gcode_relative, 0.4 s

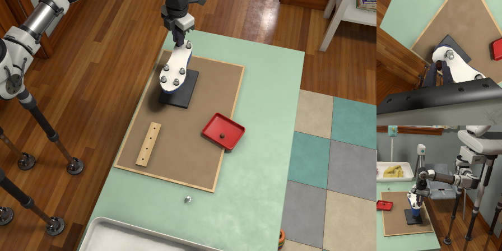R 715 293 183, 1 0 -100, 75 -66 0, 14. Camera 865 -550 1051, -7 51 -86, 99 14 0

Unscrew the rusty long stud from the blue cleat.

G91 G1 X0.1 Y-0.3 Z0.1 A-0.1 B-0.1 C47.8 S0.0
